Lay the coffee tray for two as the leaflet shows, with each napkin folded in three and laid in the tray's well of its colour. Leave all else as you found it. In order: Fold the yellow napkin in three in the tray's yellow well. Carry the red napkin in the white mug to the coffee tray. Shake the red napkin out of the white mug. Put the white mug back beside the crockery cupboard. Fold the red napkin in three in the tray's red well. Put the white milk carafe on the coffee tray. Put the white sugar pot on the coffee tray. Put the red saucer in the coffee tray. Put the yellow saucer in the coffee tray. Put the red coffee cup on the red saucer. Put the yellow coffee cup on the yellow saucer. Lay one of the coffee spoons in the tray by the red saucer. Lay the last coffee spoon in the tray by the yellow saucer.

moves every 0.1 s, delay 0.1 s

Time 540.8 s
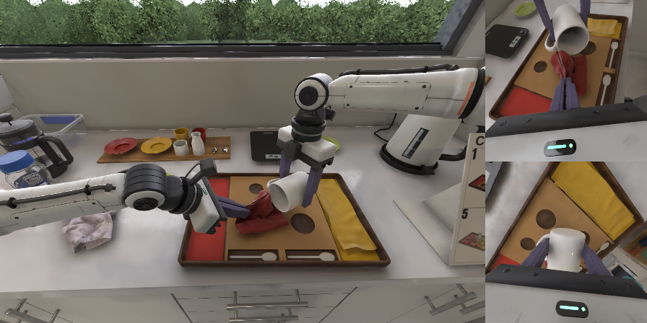C539 R535601336500600492553493415075e592521295 L502606328561572533546502411003e390555278 E497539

R522500516 L470516507
R522498515 L469516512
R523495514 L469515515e497491499
R524492512 L470515517
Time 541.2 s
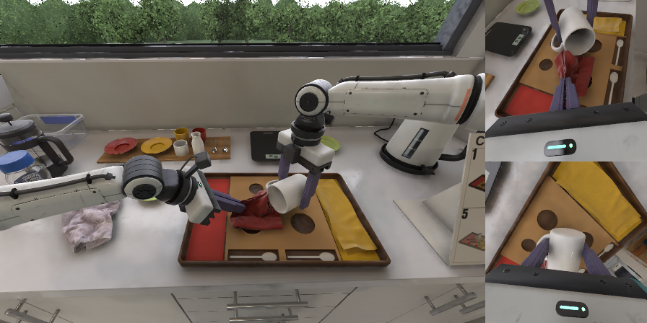C539 R535602338498600494552496414075e592522295 L499607334562572531544501410003e390553278 E497539

R524489510 L471515518
R524487509 L472516517
R523484507 L473517514
R522481506 L474518510
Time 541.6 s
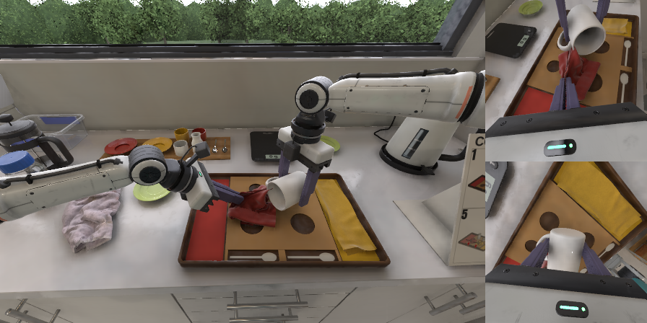C539 R536602338499600496550497413076e593523294 L500609339563572530543500410004e394556279 E497539

R521480505e506487493 L475518505
R521480504 L476520500
R520480504 L477521494
R519480505 L478522489
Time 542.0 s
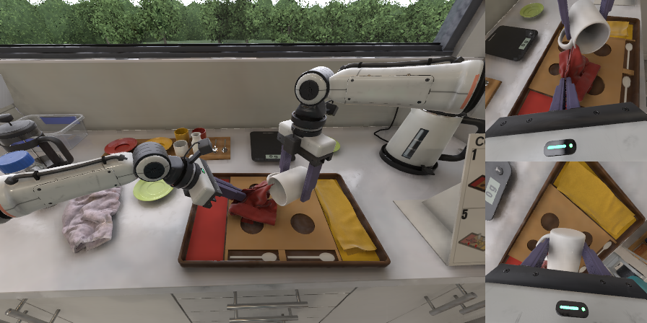C539 R537598338501600495549495413075e593520294 L502608339564571530543500410004e394556279 E497539

R519482506 L479523485
R518484506 L480524481
R518487507 L481524478
R517489509 L482524476
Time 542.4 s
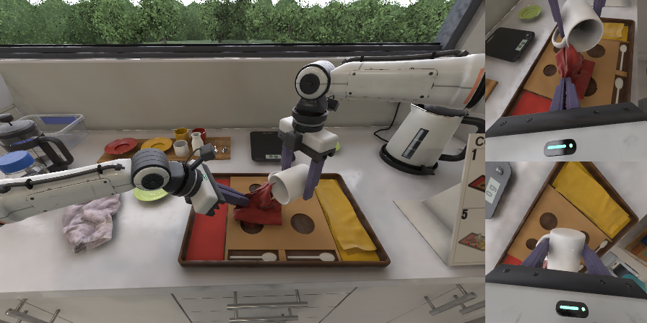C539 R537596337502600494550493414075e593519294 L504607334563570532545501410003e393556278 E497539

R517492511 L483524476
R517495513 L483524477
R518498514 L482523479e496495498
R518500515 L481522481
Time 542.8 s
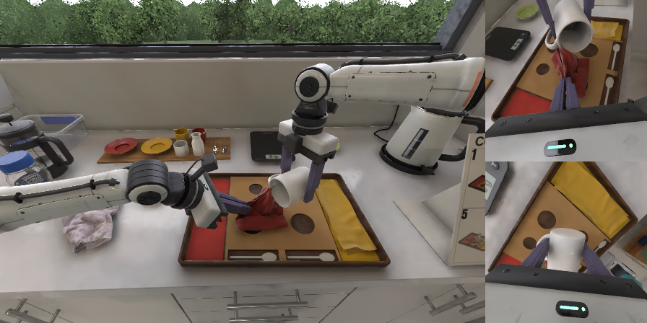C539 R537598336502600492552492415075e593521294 L505608328562571534546502411003e392556277 E497539

R518501516 L478520485
R518502517 L475519490
R519502517 L473518495
R521502516 L471517501
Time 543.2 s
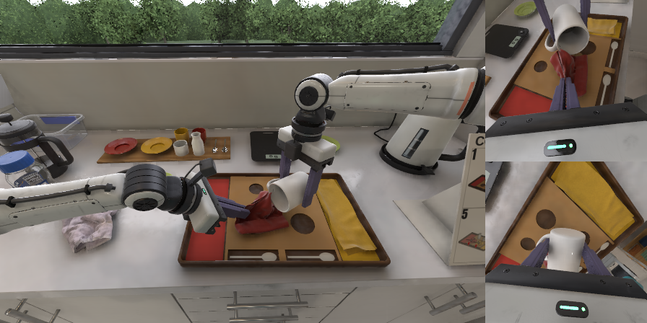C539 R535601336500600492553493415075e592521295 L502607328561572533546502411003e389554278 E497539

R522500516 L470516507
R523498515 L470515510
L472515506
hold
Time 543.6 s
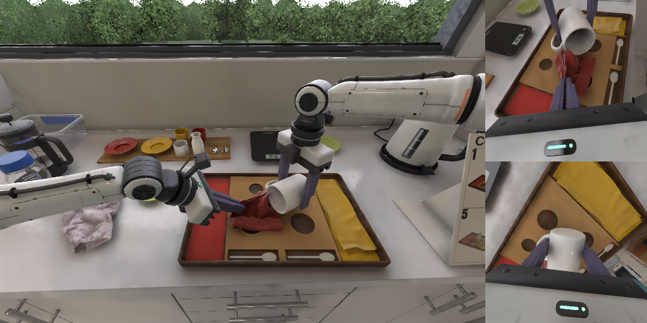C539 R535603338498600494552496415075e592522295 L499607333562572531544501410003e389553278 E497539

hold
hold
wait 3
R523496511 L478515497
R521497511 L480515499
